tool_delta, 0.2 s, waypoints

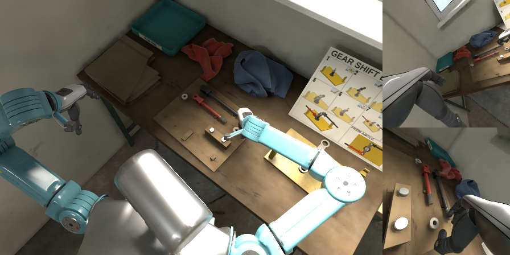R 142 973 488, 1 100 0, 0 0 100, 22, tips 16 22 106, 17 73 108, 6 44 74. L -334 671 395, 0 100 0, -24 0 -97, 96, tips 15 12 123, 21 -106 124, 4 -106 125. Base. Camera 1830, -5 89 45, 100 5 0

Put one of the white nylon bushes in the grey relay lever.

R506500505500500500499t500500500i500500500m500500500 B500500500
